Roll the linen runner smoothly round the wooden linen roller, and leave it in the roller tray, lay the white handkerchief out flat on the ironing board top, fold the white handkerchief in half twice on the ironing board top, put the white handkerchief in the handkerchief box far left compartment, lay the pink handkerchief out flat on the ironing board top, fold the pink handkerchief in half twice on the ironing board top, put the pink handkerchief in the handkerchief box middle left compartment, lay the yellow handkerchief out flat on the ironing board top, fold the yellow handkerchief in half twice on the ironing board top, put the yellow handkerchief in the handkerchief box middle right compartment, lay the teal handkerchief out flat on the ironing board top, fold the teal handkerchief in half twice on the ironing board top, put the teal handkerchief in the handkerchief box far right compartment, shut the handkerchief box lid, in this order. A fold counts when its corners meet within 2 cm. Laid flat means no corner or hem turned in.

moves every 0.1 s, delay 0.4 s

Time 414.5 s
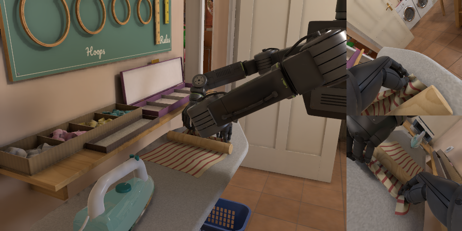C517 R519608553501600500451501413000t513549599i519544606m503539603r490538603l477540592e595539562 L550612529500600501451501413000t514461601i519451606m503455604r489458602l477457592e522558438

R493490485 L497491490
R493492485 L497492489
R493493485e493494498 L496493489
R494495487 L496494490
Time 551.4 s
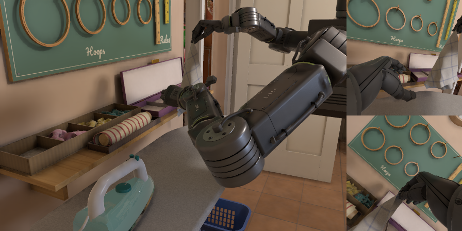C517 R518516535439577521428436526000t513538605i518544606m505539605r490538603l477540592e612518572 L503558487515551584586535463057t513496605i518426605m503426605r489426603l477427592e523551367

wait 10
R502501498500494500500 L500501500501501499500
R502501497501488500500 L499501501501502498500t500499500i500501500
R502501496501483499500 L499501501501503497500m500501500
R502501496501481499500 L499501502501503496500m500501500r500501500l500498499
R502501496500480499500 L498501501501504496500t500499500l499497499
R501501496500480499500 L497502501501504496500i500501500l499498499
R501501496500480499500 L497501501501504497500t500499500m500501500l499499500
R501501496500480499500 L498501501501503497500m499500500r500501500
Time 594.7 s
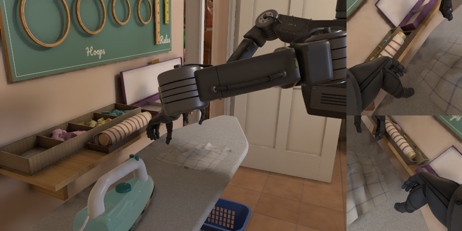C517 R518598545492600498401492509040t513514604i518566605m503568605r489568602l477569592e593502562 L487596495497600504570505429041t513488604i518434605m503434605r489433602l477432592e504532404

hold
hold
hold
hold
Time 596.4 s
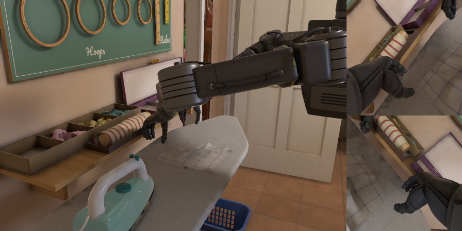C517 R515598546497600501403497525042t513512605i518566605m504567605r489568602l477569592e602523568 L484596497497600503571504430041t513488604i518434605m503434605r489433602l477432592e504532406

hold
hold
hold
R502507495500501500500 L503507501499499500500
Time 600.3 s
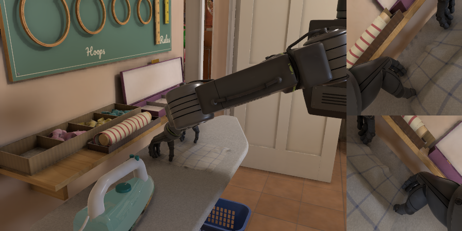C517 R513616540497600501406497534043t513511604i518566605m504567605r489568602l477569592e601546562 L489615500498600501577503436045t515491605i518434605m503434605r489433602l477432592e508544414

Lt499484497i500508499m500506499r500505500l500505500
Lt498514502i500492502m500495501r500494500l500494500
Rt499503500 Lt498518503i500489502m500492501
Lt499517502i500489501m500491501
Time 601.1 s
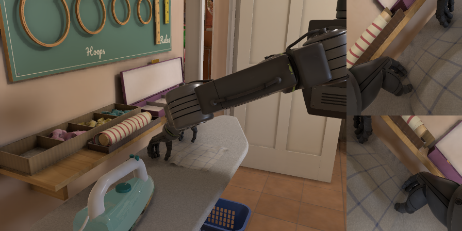C517 R511616541496600501406496534040t512514604i518566605m504567605r489568602l477569592e600546561 L488616500497600502577503436033t513480604i518436606m503434605r489434602l477433592e508544414

R501482500t500498500 L501480500t500499500
R501481499t501497500 L501480499t500496500
R501483499 L501482500t500495500
L500488500
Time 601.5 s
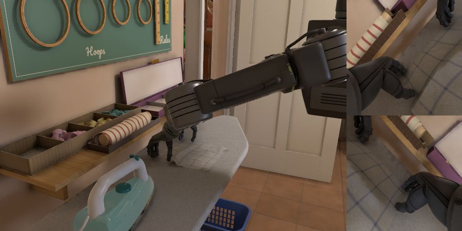C517 R511615542496600501406496534039t512515604i518566605m504567605r489568602l477569592e600546562 L488614500497600501577503436046t513492605i518433605m503433606r489433602l477431592e508544413

hold
R501498499 Lt500499500
hold
L501500499
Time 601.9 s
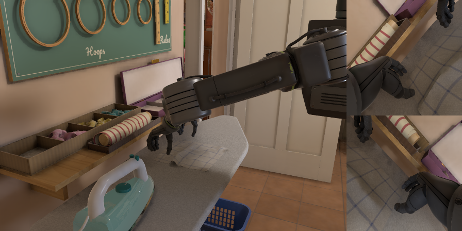C517 R511609542496600501406496534041t512513604i518566605m504567605r489568602l477569592e601543563 L488608500497600502577503436044t513489604i518433606m503433605r489433602l477431592e506541412

hold
L501502499501499501500t500496500i500504500m500504500r500504500l500502500
L500505499502499503500t500495500i500503500m500501500l500504500
L501509498504499504500t500499500i500501500m500501500l500503500
L501512498505500505500t500496500i500505500m500505500r500504500l500503500
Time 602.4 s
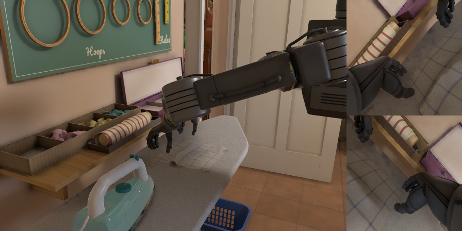C517 R512608542496600501406496534042t512513604i518566605m504567605r489568602l477569592e601542563 L488607500497600502577503436042t513488604i518433606m503433605r489433602l477431592e506540412

L501513498505500506500t500492500i500510500m500509500r500508500l500506500
L501513498506500507500t500497500i500503500m500502500r500505500e504511496
L501513498506500507500t501489498i500506499m500502499r500506500l500507500
L501514498506500507500t500498500i500504500m500504500r500502500l500501500
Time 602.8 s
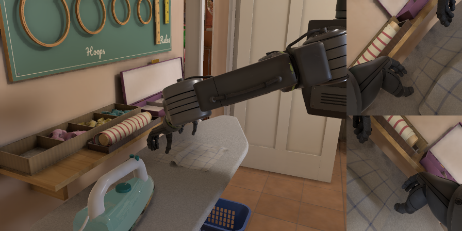C517 R512608542496600501406496534042t512513604i518566605m504567605r489568602l477569592e601542563 L488608500495600504577506437037t513485605i518436606m503435605r489437602l477435592e507541411

L501513498505500506500t500493500i500506500m500510500r500505500l500505500
L501509499t499498501i500505500m500510500r500505500l500505500
Lt500497500i500505500m500505500r500505500
Lt500496500m500503500r501504500l500505500
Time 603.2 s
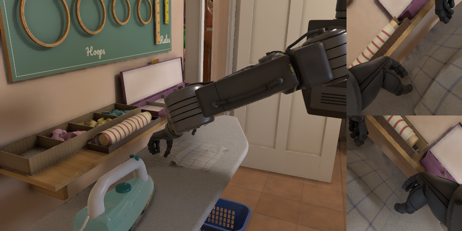C517 R512608542496600501406496534042t512513604i518566605m504567605r489568602l477569592e601542563 L487612500488599510576515437022t513477604i518443605m503440605r489444602l477442592e508545410

Lt501492497i500504498m500502499
Lt499500500i500501500m500501500r500501500l500501500
L501501499t500499500i500501500m500501500l500501500
Lt501490497i500506498m500503499
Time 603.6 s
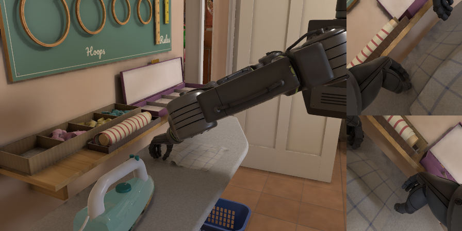C517 R512608542496600501406496534042t512513604i518566605m504567605r489568602l477569592e601542563 L487615499484598513576521438011t513474605i518450606m503450605r489449602l477447592e509548409

L501502499t500502501i500499500m500500501
L501503500t500502501m500499500
L501503500t499505502
L501503500i500499501
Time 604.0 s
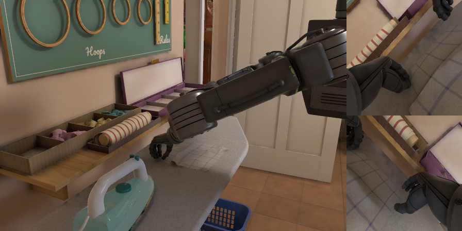C517 R512608542496600501406496534042t512513604i518566605m504567605r489568602l477569592e601542563 L487615499484598513576521438006t513470604i518452605m503452605r489451602l477449592e509548409

L501504499
L500504499
L498503500
L496503502t500502501
L494503503t500503501
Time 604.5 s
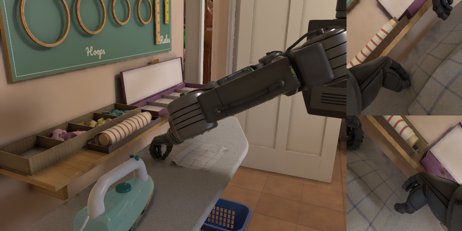C517 R512608542496600501406496534042t512513604i518566605m504567605r489568602l477569592e601542563 L487615499484598513576521438005t512469604i518451605m503451605r489451602l477450592e509548409

L493503503
L492503503
L492503503
L492503503t500499499
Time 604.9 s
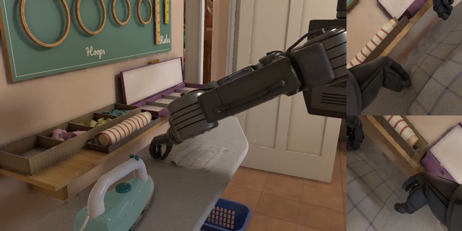C517 R512608542496600501406496534042t512513604i518566605m504567605r489568602l477569592e601542563 L487615500484598513576521438006t512470605i518451606m503451605r489451602l477450592e509548409

L493503503t500498499
hold
hold
hold
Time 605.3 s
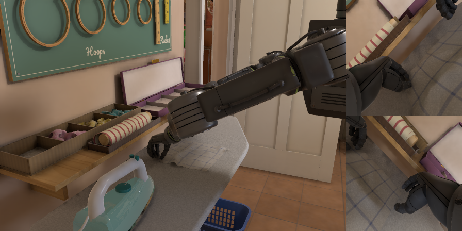C517 R512608542496600501406496534042t512513604i518566605m504567605r489568602l477569592e601542563 L485615501484598513576521438008t513472605i518451606m503451605r489451602l477450592e509548410

Lt499499500
hold
Lt499499500
L500499500
L500495500
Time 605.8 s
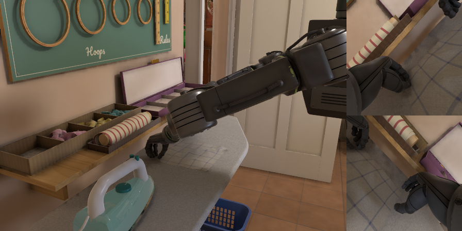C517 R512608542496600501406496534042t512513604i518566605m504567605r489568602l477569592e601542563 L483615502484598513576521438006t513470604i518451606m503451605r489451602l477450592e509548411

L500491500
L501488500
L501487499500500500500t500504500i500496499m500496500r500496500l500496500
L502488499498500497500t500506500i500494499m500494500r500494500l500494500
L502489498496500495500t500504500i500496500m500497500r500497500l500496500
L504490497494500493500t501507500i500493500m500494500r500494500l499493500
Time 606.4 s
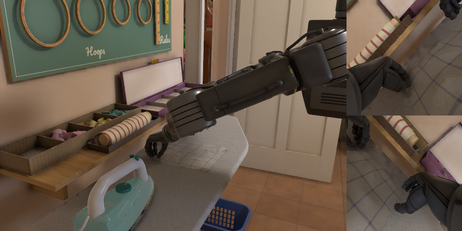C517 R511608542496600501406496534042t512513604i518566605m504567605r489568602l477569592e601542563 L483614502484598513576521438006t512470604i518451606m503451605r489451602l477450592e509548411

L506491495493500492500t501504500i500496500m500496500r500497500l499496500
L509492494493500491500t500509500i500492500m500491500r500492500l500492499
L509492494494501492500t500511500i500490500m500490500r500490500l500490499
L508495495r500491500l500491500
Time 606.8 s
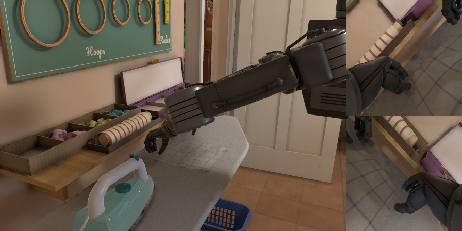C517 R512608542496600501406496534042t512513604i518566605m504567605r489568602l477569592e601542563 L484610502486598511576517438015t512474604i518446605m503447605r489446602l477445592e508545411

L505497497i500495500m500495500l500495500
L503499498499500499500
L501500499
hold
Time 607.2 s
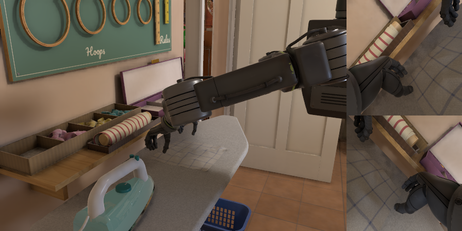C517 R512608542496600501406496534042t512513604i518566605m504567605r489568602l477569592e601542563 L486607500495600504577506437035t513484604i518437605m503436605r489436602l477434592e507541411

hold
hold
hold
hold
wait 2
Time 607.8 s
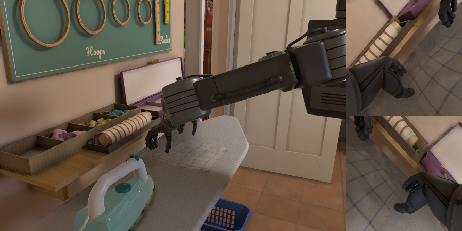C517 R512608542496600501406496534042t512513604i518566605m504567605r489568602l477569592e601542563 L487607499497600503577504436042t513488604i518434605m503433605r489433602l477431592e506540411

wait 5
R499508498 L501508502499499500500e501501507
R496515496500502500500 L500516505499498499500e503505511
R494521495 L500523507e505509515
R494522494500503500500 L500525507500497499500
R496517496 L500519505500498500500
hold
hold
hold
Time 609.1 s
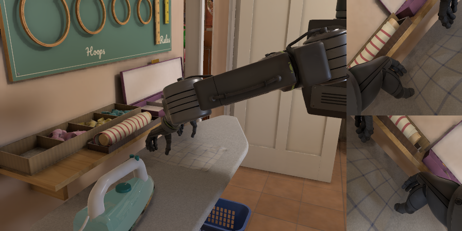C517 R511611541496600501406496535042t512512604i518566605m504567605r489568602l477569592e600544562 L487610500497600502578503437042t513488604i518434605m503433605r489433602l477431592e507541413

hold
hold
hold
R501501499 L501501500
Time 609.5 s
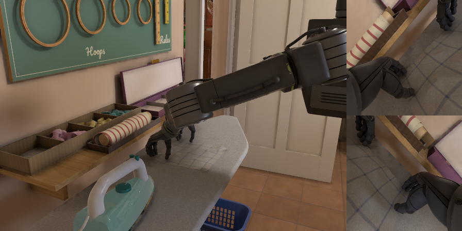C517 R509615540496600501407496537042t512512604i518566605m504567605r489568602l477569592e598546560 L486615502498600502579503439042t513488604i518434605m503433605r489433602l477431592e508544416

R501502499 L501502500
R500503499 L501503500
R500504499 L501504499
R500505499 L501504499
R501505499 L501505499
Rt501503500i500498500m500499500r500495500l500495500 L501505499t500495500i500502500m500501500r500504500l500504500
R502505499t501512498i500494499m500497499r500493500l500494500 L502505499t501483497i500508499m500504499r500506500l500506500
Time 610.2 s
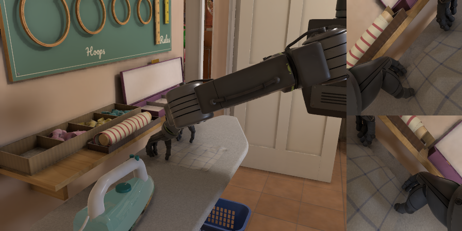C517 R509616540496600501407496537042t512512604i518566605m504567605r489568602l477569592e598547560 L486615502497600502579503439042t513488604i518434605m503433605r489433602l477431592e508544416

R503504499t501504500i500496500m500495500r500496500l500496500 L502504498t502472493i500514497m500507498
R503504499t501509499i500496499m500498499r500496500l500496500 L502504498t503467489i500516496m500509498l500503500
R503504499t501498501i500499501m500499501r500498500l500498500 L502503498t503476491i499514497m500509499r500504500l500504500
R504504499t501500500i500499500r500497500l500497500 L504502497t501489496m500508499r500506500l500506500
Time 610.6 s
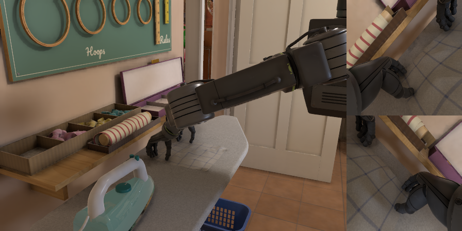C517 R509616540496600501407496537040t512513604i518565605m504567605r489565602l477566592e598547560 L487615502497600502579503439040t512487604i518435605m503434605r489435602l477433592e508545416

R505503499t501509499i500496499m500497500r500497500l500497500 L504502497i500508499m500507500r500507500l500507500
R505503498t501501501i500497500m500498500r500498500l500498500 L504503497t500497500r500506500l500506500
R505503498t501502501i500496500m500495500r500496500l500496500 L504504497t500498500m500503500r500505500l500505500
R504503499t501502501m500495500 L504504497t500501502i500506499m500502500r500504500l500504500
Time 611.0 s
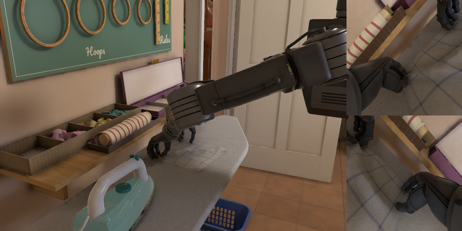C517 R510616540497600501407497537034t512516604i518561605m504564605r489560602l477562592e598547560 L487616501497600502579503439000t514458597i517448603m503443603r489441602l477439592e509545416

R504504499t501503501i500496500m500495500r500496500l500496500 L504504496t500495498i499510497m500504499r500503500l500503500
R504504499i500496501m500495500 L505504496r500503500l500503500
R504504498t501503500i500496500m500495500r500496500l500496500 L504505496t501488494i499514495m501506498
R504503498t501503500i500496500m500495500 L504504496t502487493i500515495m501506498
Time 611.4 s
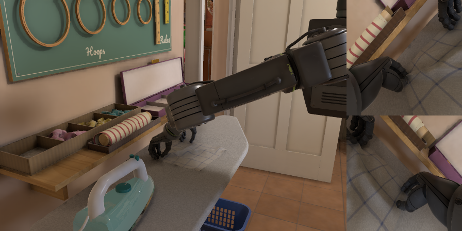C517 R511616539496600501407496537025t512521604i517557605m504560605r489557602l476558592e599547560 L488616501497600502579504439000t514459598i518448604m503447604r489448602l477446592e509545415

R504503498t501503501i500495500m500495500r500495500l500495500 L504504496t502486493
R504503499t501502501i500496500m500495500 L505505496i499516494m500507498r500501500l500501500
R505504499t501503501i500494500m500495500r500495500l501494500 L505505496t502485492i499517494m500508498r500502500l500502500
R505504499t501504500i500494500m500495500r500495500l501494500 L505504496
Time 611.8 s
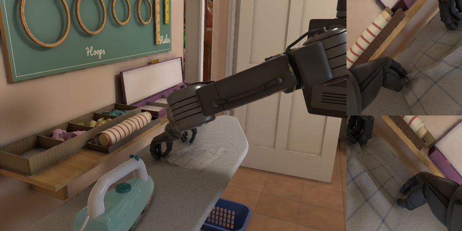C517 R512616539496600501407496537015t512525604i517552606m504554605r489552602l476554592e600547560 L489616500497600503579504439000t514459599i517448604m504449604r489451602l477450592e509545414

R504503498t500504500i500494500m500494500r500495500l500494500 Lm500508497
Rt500504500i500493498m500494499r500495500l500494500 Lt501484491i498518493r500501500l500501500
R502504499t500505500i500492497m500494499r500495500l500494500 Lm500508497r500501500l500501500
Rt501505500m500499499r500495500 Li497519493
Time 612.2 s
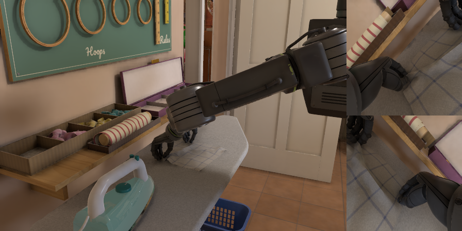C517 R513616538496600501407496537005t512530604i518547606m504548606r489547602l477549592e601547561 L490616499497600503579504439000t515458599i518448605m504449605r489453602l477451592e509546413

Rt501506500 Lr500501500l500501500
Rt501507499 Lt501484491r500501500
R501504501t502511496i499495498m500497499 Lt501483491i497520492m501504498r500502500l500502500
Rt504522490i498489495m500493498 Lm501504498
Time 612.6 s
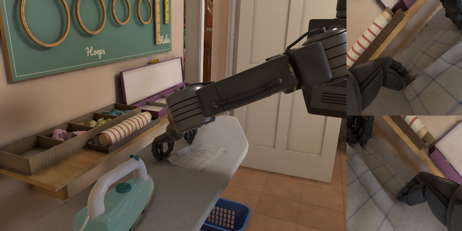C517 R514616538496600501407496537000t511533605i518540605m504542605r489541602l476541592e601548561 L490616499497600502579504439000t516458599i520448605m503452604r489454602l477452592e508546413

Rt506532482i497483491m501491496 Lt501483490
Rt506533481i497482490m501492496
Ri496484491 Li501521492
Rt506527484
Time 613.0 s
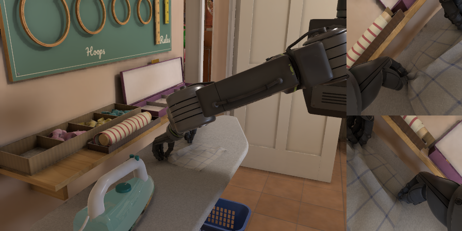C517 R514616538496600501407496537000t511535605i518539605m503543605r489539602l477540592e601548561 L491616499497600503579504439000t515457600i517448606m503455603r489456602l477454592e508546413

Ri497485491
hold
hold
hold
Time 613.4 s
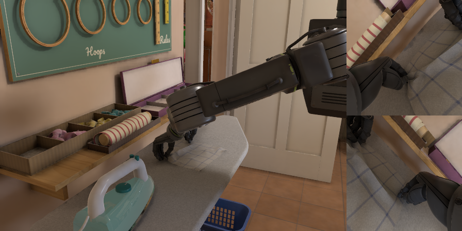C517 R514616538496600501407496537000t511541603i518537604m504542604r489539602l477540592e602548561 L491616499497600502579504439000t515457600i517447606m504455603r489456602l477455592e508546413

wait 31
R499497500t506526484i497485492
R498493500t504519490i498490495m500494497r500501500l500502500
R498490501t502500498i499502499m499503499r500508500l499508500
R498491501t502494501i500505501m499501500r500506500l501504499
R496494502500501500500t502488502i500512502m499506500r500510500l500509500
R494497503500502500500t502491502i500508501m500502500r500504500l500505500
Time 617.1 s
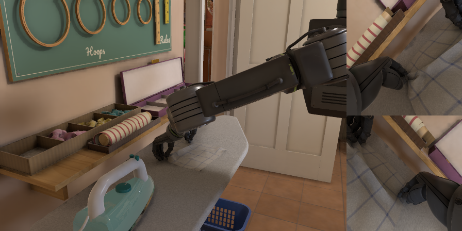C517 R514616538496600501407496537000t511542603i518538604m504542605r489539602l477540592e601548561 L490616499497600502579504439000t516457600i518448606m504456603r489456602l477455592e508546413

R490499504500503500500t503487502i500512501m500507500r500508500l500507500
R488500505500503500500t501496501i500503500m500502500r500502500l500503500
R485501505500503500500t500493500i500507500m500507500r500506500l500507500
R484501505500503500500t500490500i500510500m500510500r500510500l499511500
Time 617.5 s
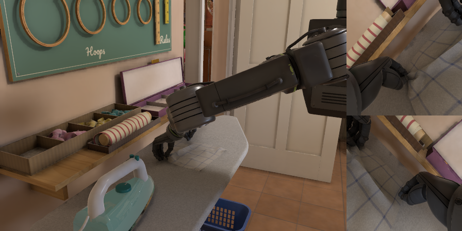C517 R513613538496600501407496537000t510539602i518541604m503545605r489545602l477545591e601546561 L490616499497600502579504439000t516457600i518448606m504456603r489456602l477455592e508546413

R488501504t500485500i500515500m500515500r500512500l500513500
Rt500486500i500513500m500513500r500511500l500511500
Rr500509500l501508500
Rl500505500
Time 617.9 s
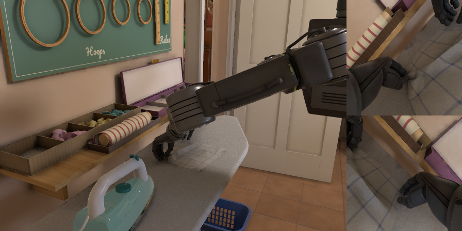C517 R510613540496600501408496540011t513528605i518551605m503551605r489551602l477552592e599546560 L490616499497600502579504439000t516457600i518448606m504456603r489456602l477455592e508546413

hold
hold
hold
hold
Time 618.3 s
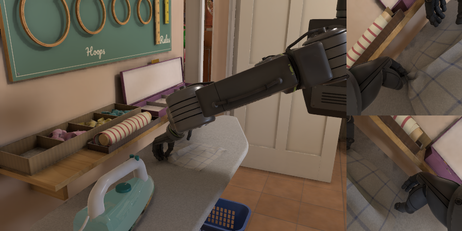C517 R507613541497600501409496541041t512513604i518566605m503566605r489565602l477567592e596547559 L490616499497600502579504439000t516457600i518448606m504456603r489456602l477455592e508546413

R500501500
R499502500
hold
hold
R500501500
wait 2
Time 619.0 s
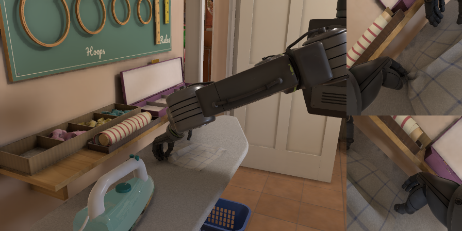C517 R507613541496600501409496541044t512511604i518567605m503567605r489568602l477569592e596547559 L490616499497600502579504439000t516457600i518448606m504456603r489456602l477455592e508546413

R501506501500501500500
R501510501
hold
R500507500
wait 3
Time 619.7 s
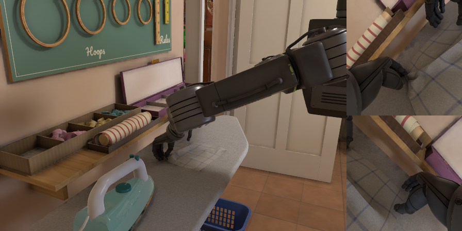C517 R507615541497600501409496542044t512511604i518567605m503567605r489568602l477569592e596548558 L490616499497600502579504439000t516457600i518448606m504456603r489456602l477455592e508546413

hold
hold
R500503500
R500505500
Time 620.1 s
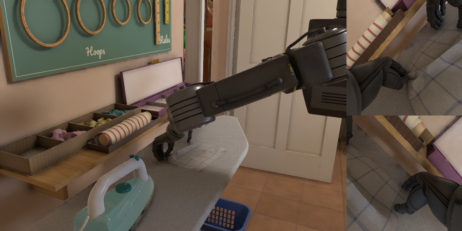C517 R506616541496600501409496542044t512511604i518567605m503567605r489568602l477569592e596548558 L490616499497600502579504439000t516457600i518448606m504456603r489456602l477455592e508546413

R500506500
R501507500 Lr500501500
R501506500
Rt501504500i500499500r500495500l500495500
R502505500t502512499i500495500m500497500r500494500
R503505499t501504500i500496500m500496500r500496500l500497500
R504504499t502511499i500496500m500498500r500497500l500498500
Rt501500500m500499500
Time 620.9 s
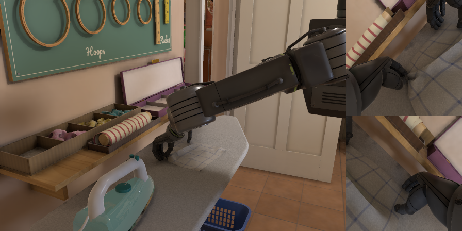C517 R506616541497600501409497542044t511511604i518567605m503567605r489568602l477569592e596548557 L490616499497600502579504439000t516457600i518448606m504456603r489457602l477455592e508546413

R503504499t501504500i500498500m500499500r500496500l500496500
R503504499t502512498i500494499m500497499r500496500l500496500
R504504499t501504501i500497500m500496500r500498500l500498500
R504504499t501504501i500496501m500496501r500497500l500497500
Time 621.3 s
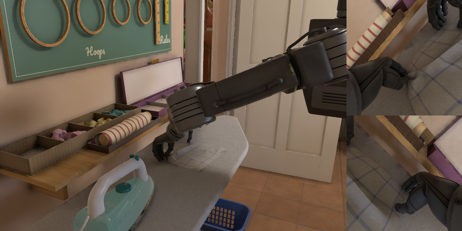C517 R507616541497600501409497542038t512514604i518563605m503564605r489563602l476565592e596548558 L490616499497600502579504439000t516457600i518448606m504456603r489457602l477455592e508546413

R504504499t501497501i500498501m500497501
R504505498i500496500m500496500r500496500l501496500
R505505498t501499501i500498500
R505505498t501512498i500492498m500497499r500495500l500495500
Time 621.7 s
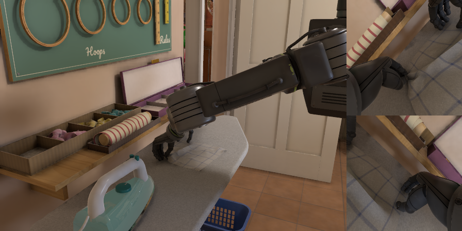C517 R508616540497600501409497542029t512519603i518558605m503562604r489559602l476561592e597549558 L490616499497600502579504439000t516457600i518448606m504456603r489457602l477455592e508546413

R505505498t503523493i499487496m500494498
R505506499t504529487i499482493m500492497r500496500l500496500
R504505499t504524489m500492498r500497500l500496500
R505504499t502515493i500489496m500494499r500496500l500496500
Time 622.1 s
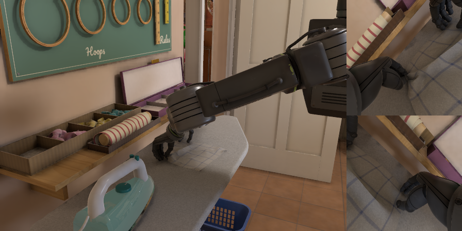C517 R508616540496600501409496542023t512521604i518556606m504558605r489555602l477557592e597549558 L490616499497600502579504439000t516457600i518448606m504456603r489457602l477455592e508546413

R505504498t502515493i500488496
R505504498t502516492i499486495m500495498r500497500l500497500
R505505498i499485495m500495499r500497500l500497500
R504506498t502517491i499484494m501494498r500497500l500497500
